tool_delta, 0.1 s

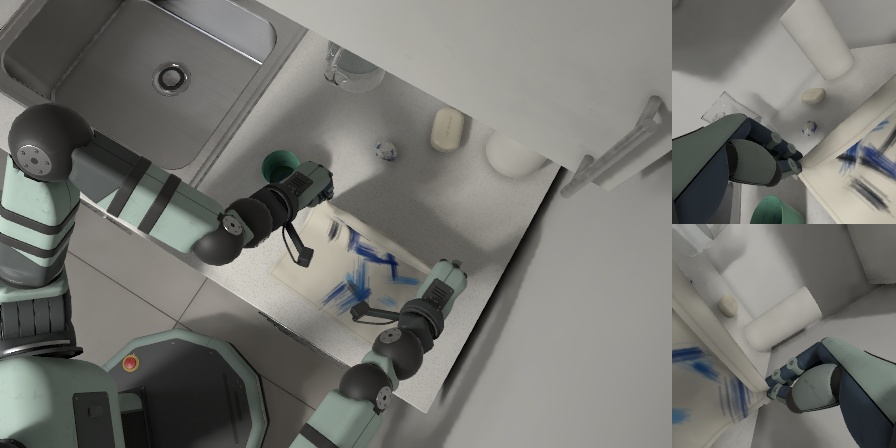R 177 933 162, 31 91 28, 51 -41 76, 0, tips 11 34 104, 20 39 104, 6 42 105, -8 36 47. L -19 931 298, 23 97 11, -55 22 -80, 0, tips 12 -34 105, 20 -40 105, 5 -43 104, -8 -37 47. Camera 1963, 0 97 26, 100 0 0

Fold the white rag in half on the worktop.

R500494499504501500500t506530483i494486492m498485491r500500500 L500506501498499500500t505468483i494514492m498513492r500500500
